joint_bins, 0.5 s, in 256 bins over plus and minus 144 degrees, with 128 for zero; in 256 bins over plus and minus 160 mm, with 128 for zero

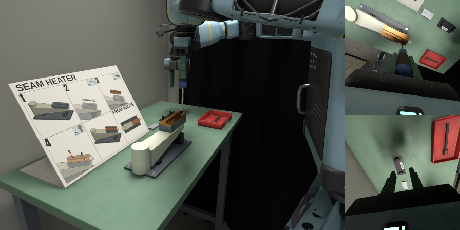R joints 100 36 -105 60 -81 80 -61, 577 -338 1009, 0 0 -100, -99 12 0, 36. L joints 106 -5 -94 66 -80 89 75, 459 -86 1107, 1 0 -100, 8 -100 0, 29. Torso joints 520. Base. Camera 206 681 1239, 34 -88 -33, -93 -36 1

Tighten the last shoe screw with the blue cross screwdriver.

128 128 128 128 128 128 128 83 127 129 130 129 126 129 74 0 128 128 128 128
